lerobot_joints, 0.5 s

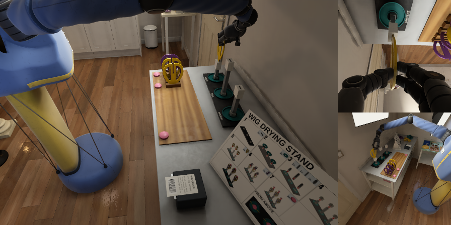R joints 106 38 -124 64 -29 52 -20, 1036 -262 1106, 14 71 -69, -97 24 6, 0, tips 0 -11 176, 15 10 178, -15 10 178. Torso joints 739. Base. Camera 335 -1175 1556, 25 69 -68, 93 -37 -2
{"j1.pos": 106.2, "j2.pos": 38.0, "j3.pos": -123.8, "j4.pos": 64.1, "j5.pos": -28.9, "j6.pos": 52.4, "j7.pos": -20.2, "grip.pos": 0, "thumb_x.pos": 0.0, "thumb_y.pos": -11.2, "thumb_z.pos": 175.9, "index_x.pos": 15.2, "index_y.pos": 10.0, "index_z.pos": 177.8, "middle_x.pos": -15.2, "middle_y.pos": 9.7, "middle_z.pos": 178.0, "t1.pos": 739.4, "forward.pos": 0.0, "left.pos": 0.0, "turn_left.pos": 0.0}

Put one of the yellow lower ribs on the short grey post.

{"j1.pos": 105.9, "j2.pos": 38.0, "j3.pos": -123.7, "j4.pos": 64.1, "j5.pos": -28.7, "j6.pos": 52.3, "j7.pos": -20.3, "grip.pos": 0, "thumb_x.pos": 0.0, "thumb_y.pos": 14.0, "thumb_z.pos": 162.0, "index_x.pos": 15.2, "index_y.pos": -10.4, "index_z.pos": 168.2, "middle_x.pos": -15.2, "middle_y.pos": -10.8, "middle_z.pos": 167.4, "t1.pos": 739.3, "forward.pos": 0.2, "left.pos": 0.0, "turn_left.pos": 0.0}
